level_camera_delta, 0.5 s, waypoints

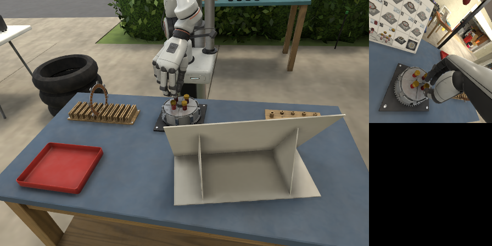R -72 519 830, -7 100 -1, -51 -4 -86, 20, tips 22 46 176, 34 87 178, 9 87 178, -14 57 94, -30 55 84. Base. Camera 636, -4 64 77, 100 7 0

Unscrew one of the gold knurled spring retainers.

R500500497501604501500t500500500i500500500m500500500r500500500l500500500 B500500500
